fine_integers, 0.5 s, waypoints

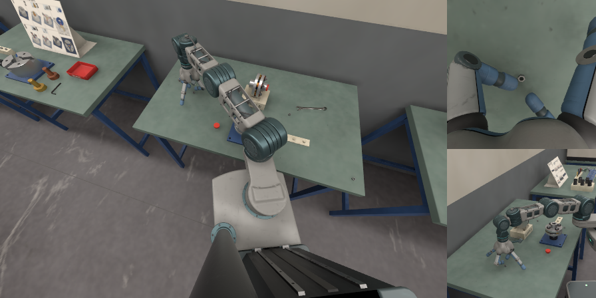R 701 277 23, 0 0 -100, 50 87 0, 24, tips 0 -21 127, 123 0 139, 0 22 127, -124 0 138. Base. Camera 0 158 684, 42 -4 -91, -9 -100 0
70136,27674,2294,-8151,-30329,14,2385,0,-2063,12707,12333,0,13856,0,2222,12699,-12396,0,13808,0,0,0

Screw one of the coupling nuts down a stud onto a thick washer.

70238,27663,999,-8278,-30308,-11,2259,0,-2063,12807,12373,0,13805,0,2096,12638,-12496,0,13808,27,2,2
